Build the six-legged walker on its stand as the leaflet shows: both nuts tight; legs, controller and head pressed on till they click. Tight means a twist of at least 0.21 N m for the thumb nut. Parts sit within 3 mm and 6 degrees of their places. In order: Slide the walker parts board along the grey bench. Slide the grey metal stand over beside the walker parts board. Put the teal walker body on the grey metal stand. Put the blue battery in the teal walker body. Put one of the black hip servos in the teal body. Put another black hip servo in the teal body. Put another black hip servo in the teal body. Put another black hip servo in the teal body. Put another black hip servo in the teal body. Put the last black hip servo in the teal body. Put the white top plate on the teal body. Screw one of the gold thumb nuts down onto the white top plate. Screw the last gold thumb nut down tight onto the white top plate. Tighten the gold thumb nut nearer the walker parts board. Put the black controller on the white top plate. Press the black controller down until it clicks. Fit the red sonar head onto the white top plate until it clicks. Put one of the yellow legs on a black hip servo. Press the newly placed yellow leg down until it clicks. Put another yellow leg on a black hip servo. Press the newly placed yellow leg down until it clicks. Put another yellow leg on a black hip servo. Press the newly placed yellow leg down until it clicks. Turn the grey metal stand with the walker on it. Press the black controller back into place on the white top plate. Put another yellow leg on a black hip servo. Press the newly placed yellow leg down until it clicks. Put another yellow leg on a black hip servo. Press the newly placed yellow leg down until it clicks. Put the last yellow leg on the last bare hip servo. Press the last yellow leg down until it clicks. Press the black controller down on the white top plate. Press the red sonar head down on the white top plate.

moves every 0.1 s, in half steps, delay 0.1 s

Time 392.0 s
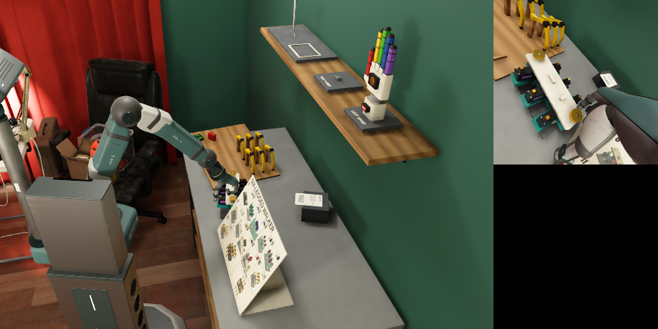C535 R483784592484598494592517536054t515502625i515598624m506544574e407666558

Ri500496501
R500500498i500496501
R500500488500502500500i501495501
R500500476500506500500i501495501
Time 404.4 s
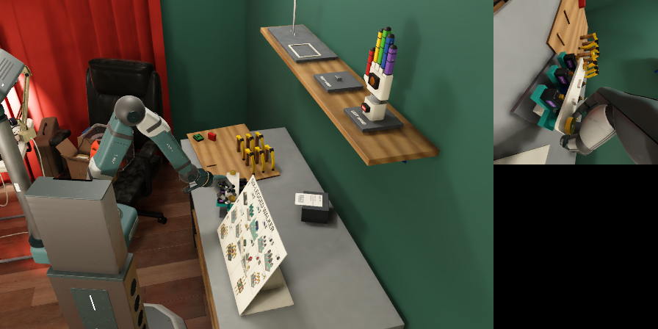C535 R488787596560576474539500592021t515522625i516573625m506544575e409668563

Rt500504500i500496500
Rt500504500i500496500
Rt499500500i500495500
Rt500501500i500499500
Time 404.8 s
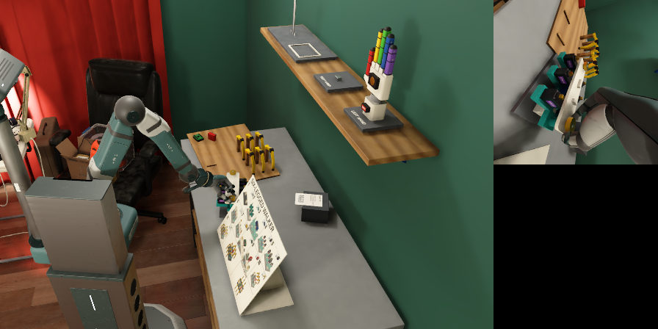C535 R488787596560576474539500592015t515526625i516568626m506544575e409668562

Rt501511497i501490497m500500498
Rt502521493i502482494m500500497
Rt502527490i503476491m500500497
R502498500501504504500t502525491m500500497
R502498500505508509500t503525491i504476492m500500497
R502496500508512514500m500500497
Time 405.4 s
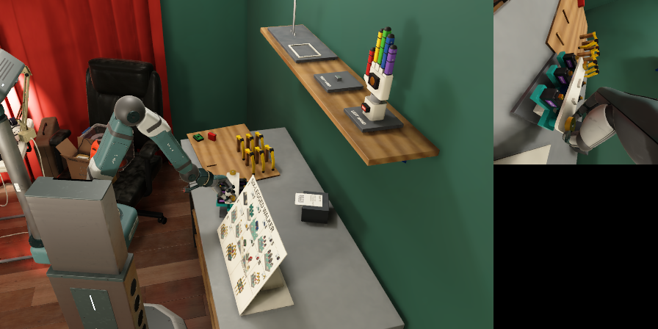C535 R489787596558577474541500591012t515529624i515567625m506544571e409668562

R504496501511516518500m500500497
R504496501512520522500
R504496501514522525500m500500497
R504498501514524523500
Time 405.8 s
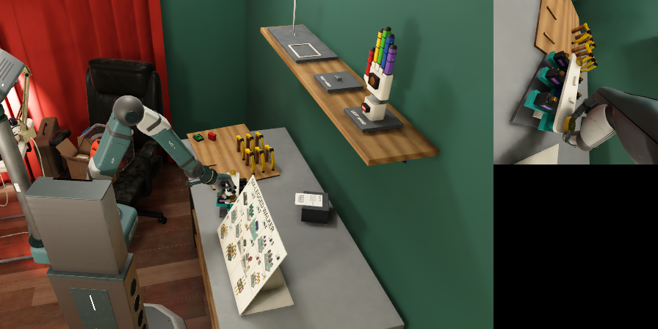C535 R489787596543586474552499585012t514528624i518566625m506544567e408667562

R504498499517526521500t505526491m500500497
R504498499517528519500
R504498499517528519500t508526491i501479492m501501498
R505498497515528519500
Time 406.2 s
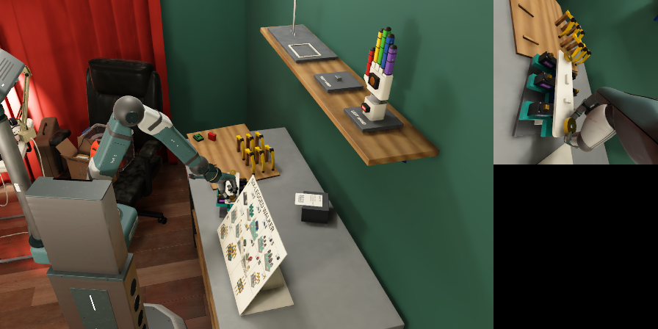C535 R489787596525594479568499574012t511527624i518565625m506544564e408667561

R505498497515528517500
R505498495518530513500t510528490m500500499
R505498495518530511500
R505498495518530511500
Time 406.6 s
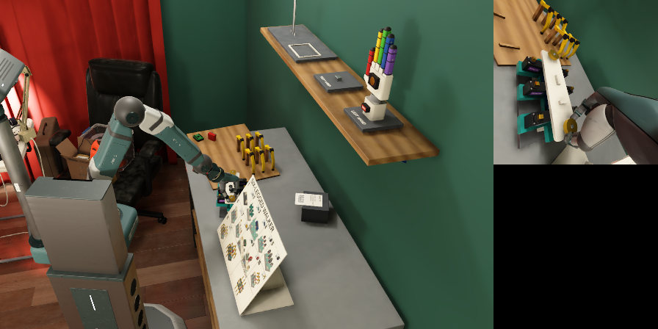C535 R489787596511599487582499558012t511527624i518564625m507545563e409668561

R505498495518532511500
R505498493518532511500t513527490i500480492
R503498492519532507500
R503498492521532506500
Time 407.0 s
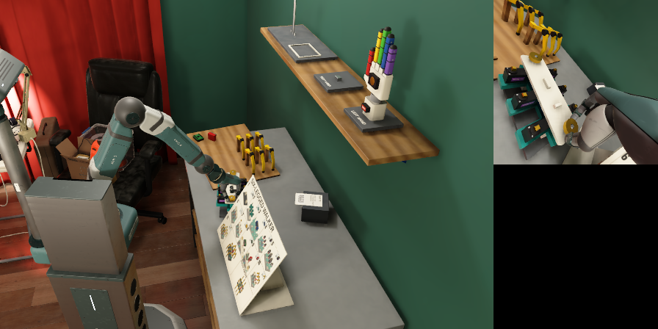C535 R489787596501600499592500538012t510528624i517565625m507545563e410668560

R503498492519530505500t515527490i503480493
R504500491517526505500
R501500492515524505500
R500500498512518502500
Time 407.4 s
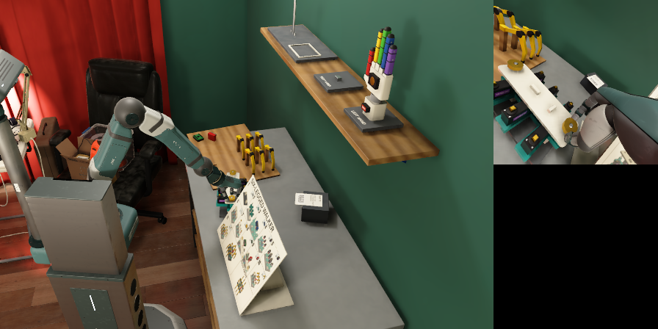C535 R489787595498599513598499519012t511528624i516565625m507545563e410668559

R502500498508512501500
R502498500
R502500502502502500500t516527491
hold
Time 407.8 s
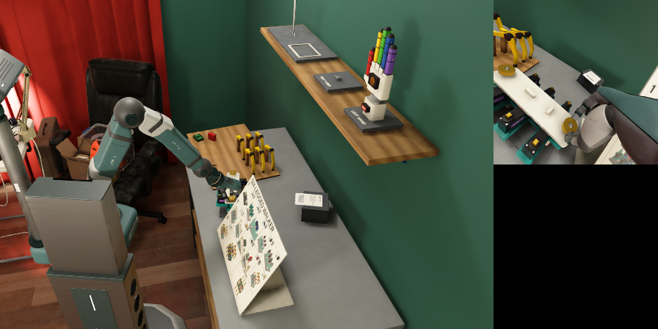C535 R489786595498598518599500512011t511529624i517565625m507545563e410667559

R502500500
Rt512520494i501484495
Rt504507499i500495499
Rt500499500i500501500
Rt501497500i501503500
Rt502495500i501505500
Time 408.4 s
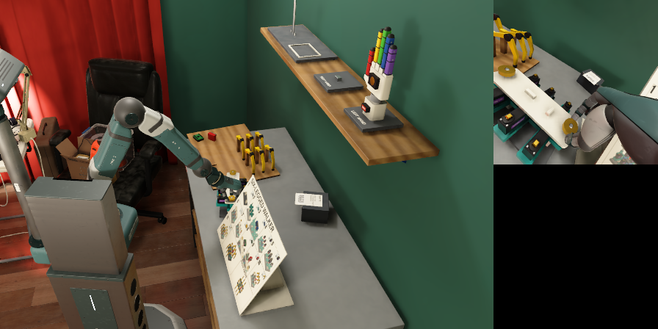C535 R489786595498598519599500512014t509527624i516567625m507545563e410667559

Rt505492500i500509500m500499505
Rt506492500i499505500m500499506
Rt504496500m500500506
Rt502500500i499500500m499500506
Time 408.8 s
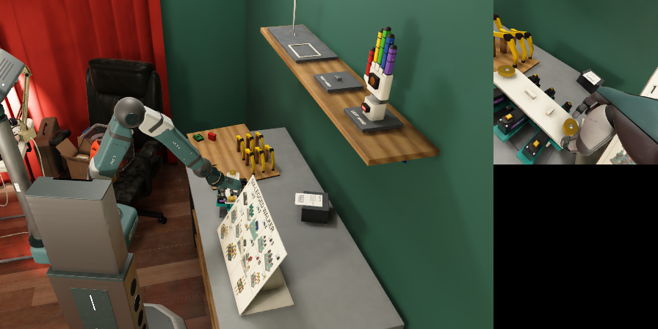C535 R489787595498598519599500511026t514518624i516574625m507544567e410668559

Rm499500505
Rm500500504
hold
hold
R500500502496496499500t500499500i500501500
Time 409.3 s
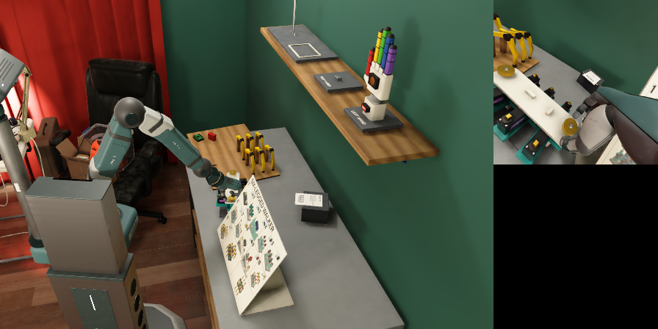C535 R489787595498598519599500511025t515519624i516574625m506544573e410668559

R500500502492488499500
R499500504486482498500
R499500504485476495500
R497500504481472495500
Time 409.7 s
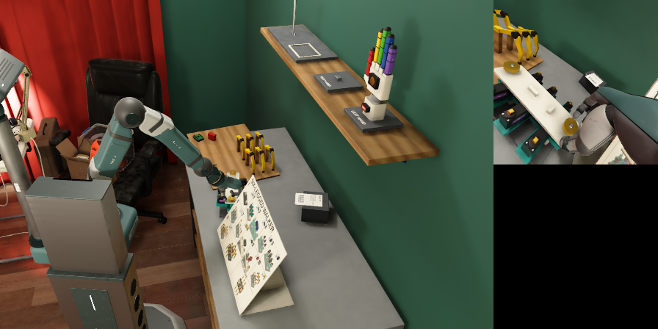C535 R489787595498599513598500519026t515519624i515575625m507544574e410668559

R497500504481470495500
R497500504481470493500
R497500506481470493500
R497500506479468490500
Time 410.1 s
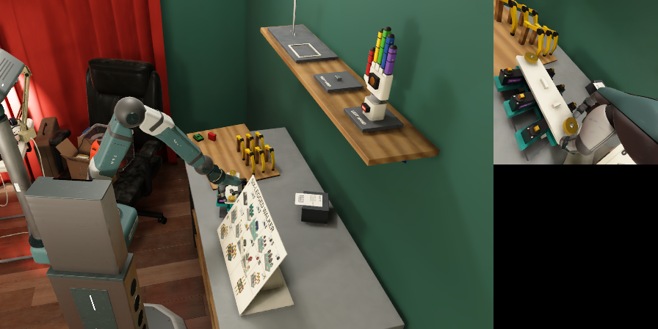C535 R489787595502600499592499540026t515519624i515575625m507544574e410668560

R497500504480468488500
R497500504482470487500
R497500504482470487500
R495502503482470485500
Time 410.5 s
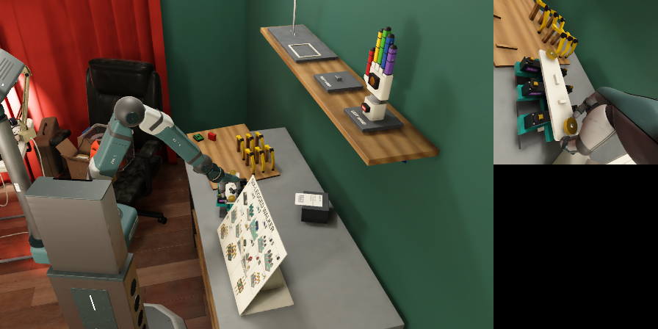C535 R489787596512598486580499560026t515519624i515575625m507544574e409668560

R495502503484472485500
R495500503486476485500
R496502501488478486500
R496502499490484488500
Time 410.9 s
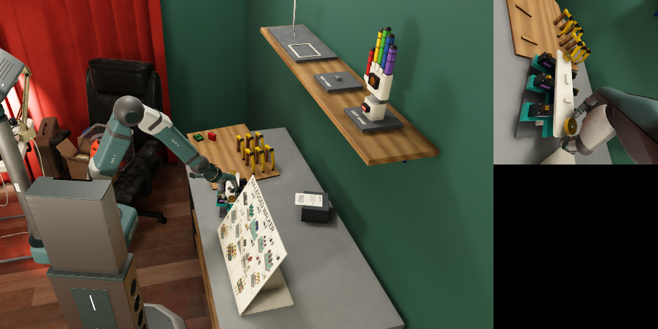C535 R489787596526594478566499575026t515519624i515575625m507544574e408667561

R498500500493488493500
hold
hold
R500502500500500500500
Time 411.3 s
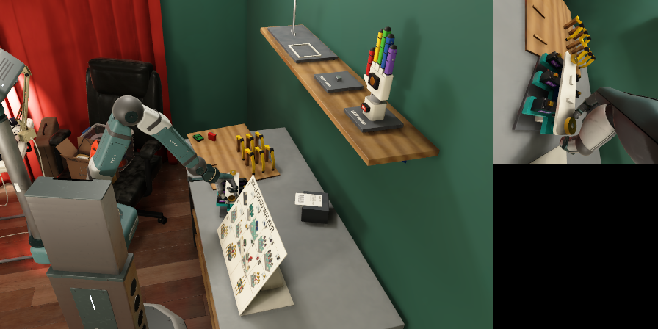C535 R488787596534591475559500581026t515519624i515575625m506544574e408667561

Rt500505500i500496500
hold
Ri500496500
Rt500504500i500496500
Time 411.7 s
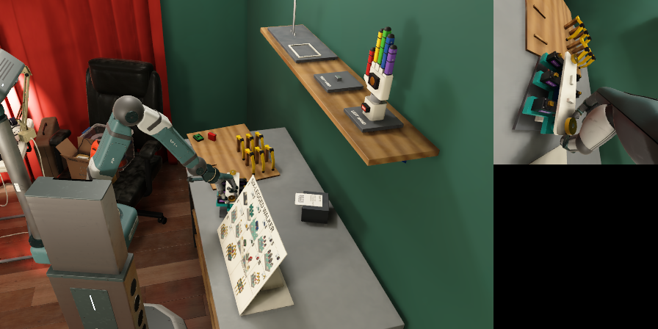C535 R488787596534591475559500581021t515522624i516572625m507544574e408667561

hold
Rt500503500i500496500
Rt500503500i500496500
Rt500504500i500501500
R500500500t500506499i500494499
Rt501518494i502481494m500500498
Rt503529489i505470488m500500497
Rt504532487i506468486m500500497
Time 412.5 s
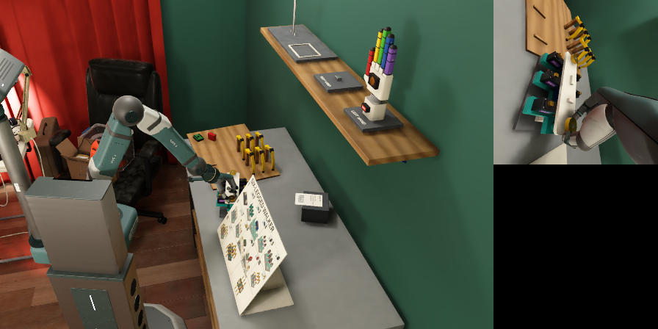C535 R488787596534591475559500581013t515527624i515567625m507544573e408667561

R500498500502502502500t504533487m500500497
R500498500503506505500i506468487m500500497
R500498500507512507500m500500497
R502498500510516512500m500500497
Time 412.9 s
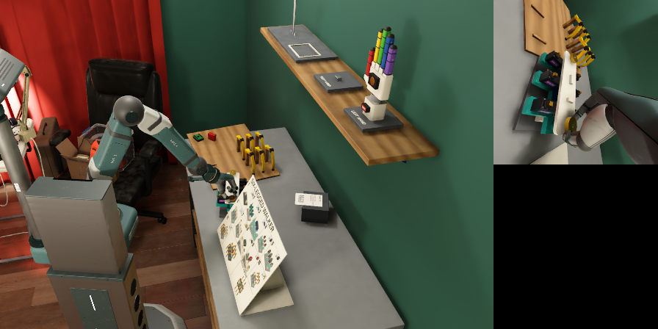C535 R489787596532591476560500580012t515529624i515566625m507544569e408667561

R502498500512520512500
R502498498512520512500i506469486m500500497
R502498498512522512500
R502498498512522512500t508533486m500500497
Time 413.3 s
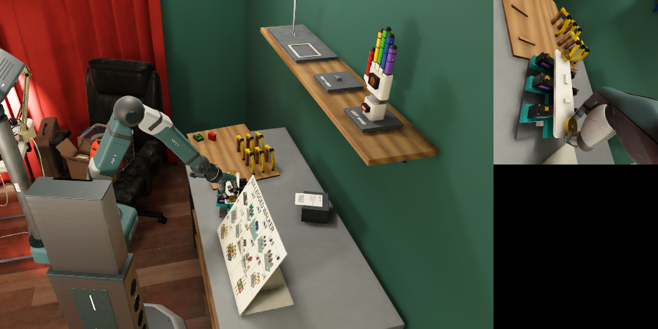C535 R489787596521596480570499571012t512528624i515565625m507544566e409667561

R503498496512522510500
R503498496512522510500
R503498496512524510500
R503498494515524509500t511534486i505470487m500501499
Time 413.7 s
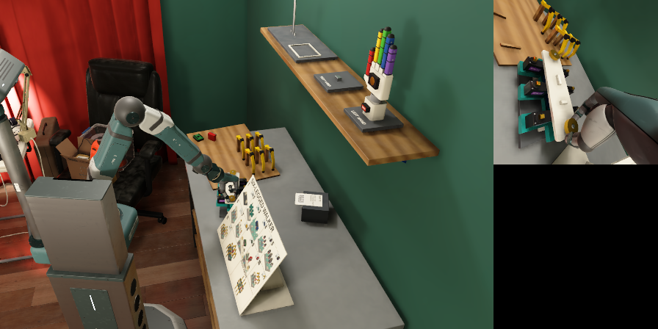C535 R489787596511599486581499559012t510528624i515565625m507544563e409668561

R503498494513524506500
R503498494513522506500
R503500494513522508500
R501500494513524506500t513533486
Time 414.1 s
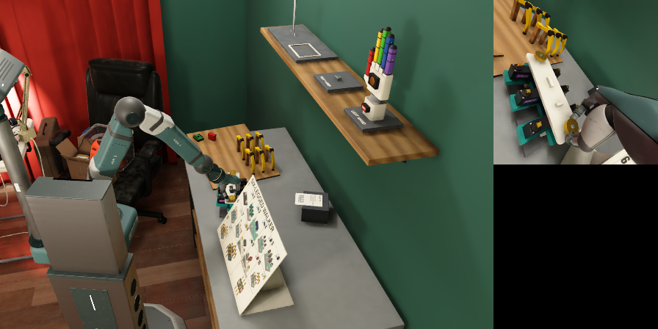C535 R489787596503600496590499544012t509528624i519565625m507545562e410668560

R501500494515524507500
R501500494515524505500t516533486
R501500494515522505500
R501500492513522504500
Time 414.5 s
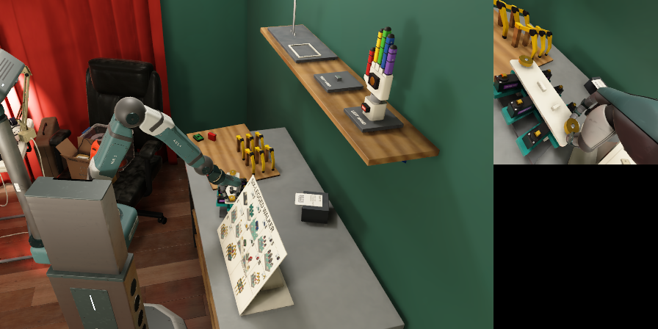C535 R489787596499600507596499528011t508529623i519564625m507545562e410668560

R501500492511518504500t519533486i502470486
R501500494510514502500
R501500494506510501500
R501500492504506501500t521534485i504471487
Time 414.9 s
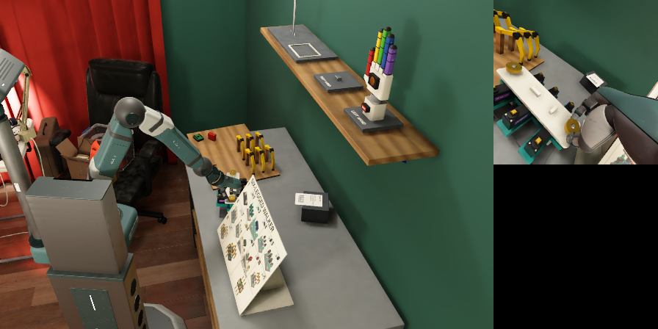C535 R489787596498599516599499516011t507529623i516565625m507545562e410668559

hold
hold
hold
Rt511518495i500483494
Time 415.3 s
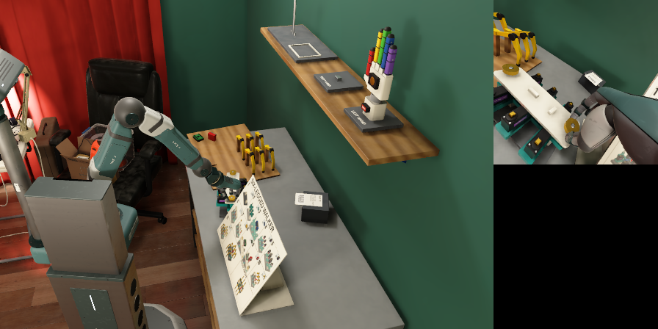C535 R489787596498598517599499514011t510529623i519565625m507545562e410668559

Rt499500500i499500500
Rt499498500i499502500
Rt500496500i500504500
Rt503490500i500508500m500499503
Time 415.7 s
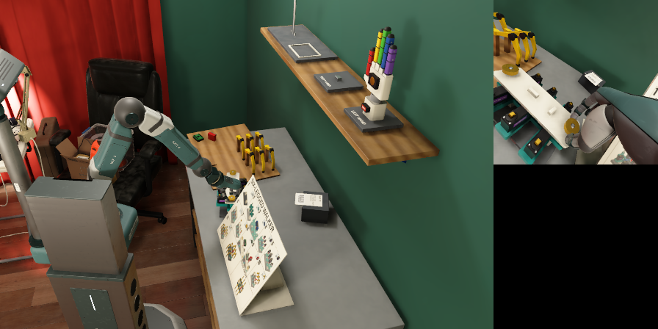C535 R489787596498598517599499514015t508527624i518568625m507545562e410668559

Rt505490500i498509500m500499506
Rt504495500i497505500
Rt503500501i497500500m499500506
Rt502502501m499500506
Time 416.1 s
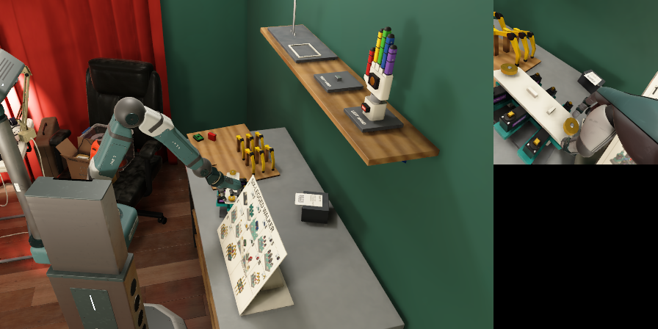C535 R489787595498598517599500513027t513518624i516576625m507544568e410668559

hold
Rm500500503
Rt501500500
Rm500500501
R500490500t501500500
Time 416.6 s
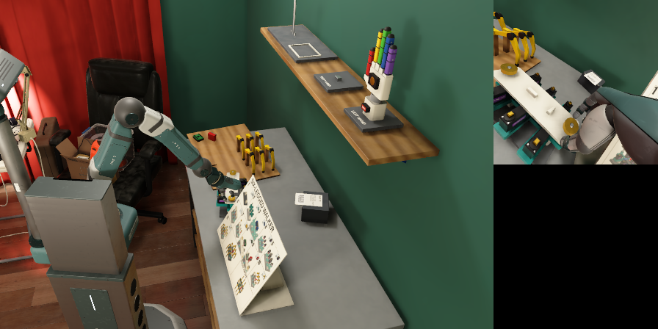C535 R489787595498598517599500513025t515520625i515574625m506544573e410668559

R500472500
R499458504498498500500t500499500i500501500
R498452510496494499500
R500462522492486497500
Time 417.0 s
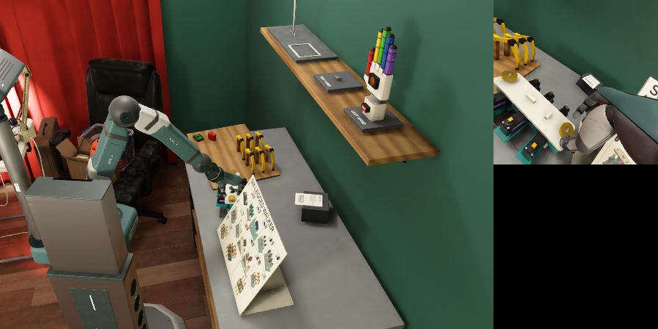C535 R489780596498599517599499515025t515519625i515575625m506544574e406666558

R500480536489476494500
R498496544487470492500
R498500548485468491500
R497500550486468489500
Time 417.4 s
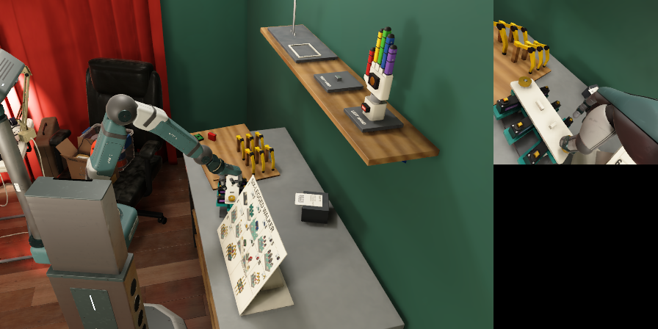C535 R489777603501600508594497533026t515519625i515575625m506544574e404665559

R497500550488468490500
R495500550488470490500
R495500550486470489500
R495500550486468489500
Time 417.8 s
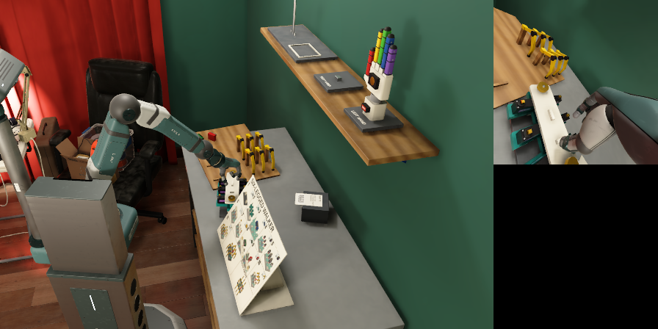C535 R489777613508600498584494554026t515519625i515575625m506544574e405666562

R497500550486468487500
R495502550488470488500
R495500552488470488500
R495500552486470487500
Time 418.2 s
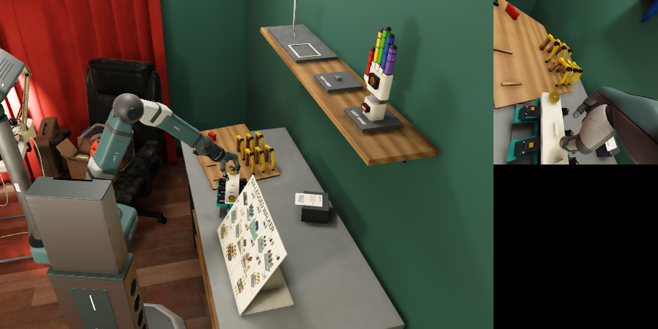C535 R489777623518598491568494573026t515519625i515575625m506544574e407668567

R495500550486470487500
R495502550486470485500
R495500550488470486500
R494502546488472488500
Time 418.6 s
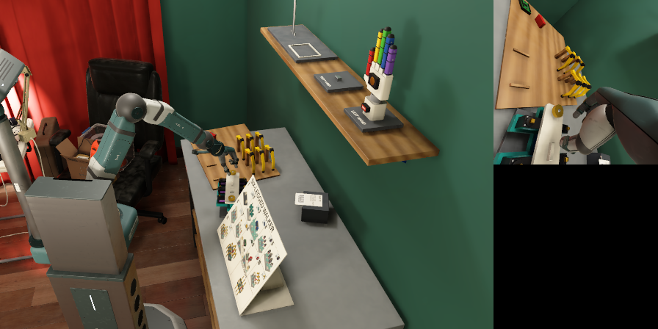C535 R488777633530594486549497587026t515519625i515575625m506544574e408670571

R495502542490476488500
R497510530494482491500
R497520518497490495500
R499522508
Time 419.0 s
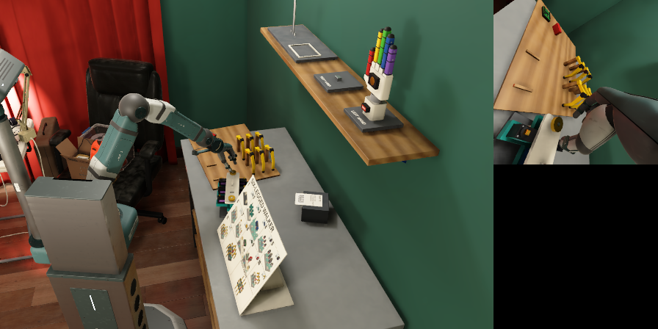C535 R488778640539591485535500594026t515519625i515575625m506544574e409672575

hold
R498504500500500500500
R498500500
hold
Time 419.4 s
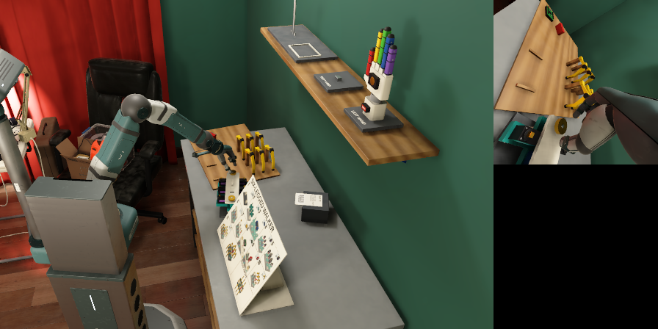C535 R488781641540591485534500594026t515519625i515575625m506544574e410673577

hold
hold
R502512500
R502526500
R502530500
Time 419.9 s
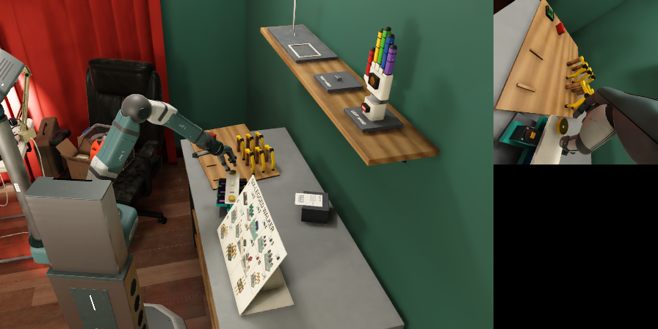C535 R488782641540591485534500594026t515519625i515575625m506544574e410674577

R500526498
R500514500
R500506500
hold
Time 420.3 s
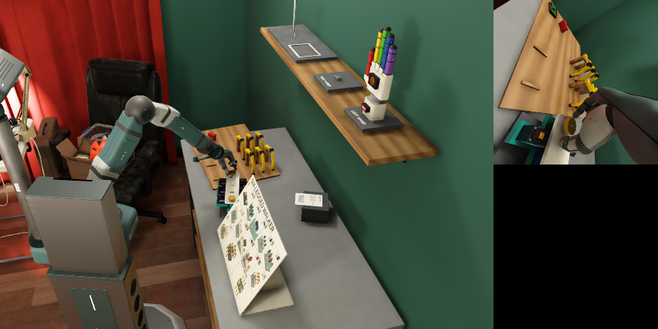C535 R488787641540591485534500594026t515519625i515575625m506544574e413676579

Rt500506500i500495500
hold
Rt500506500i500495500
Rt500505500i500495500
Rt500505500i500495500
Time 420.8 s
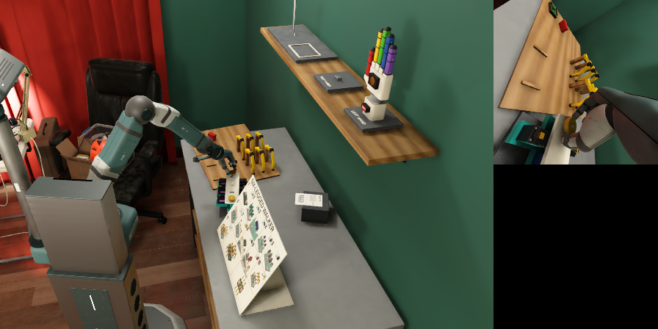C535 R488787641540591485534500594018t515524625i515571625m506544574e413676579

Rt500502500i500495500
Ri500499500
Rt501514496i501487496m500500499
Rt502527491i503475491m500500497
Rt504535485i506467485
Ri506468486m500500497
R500498500501504504500t503534486i506468486m500500497
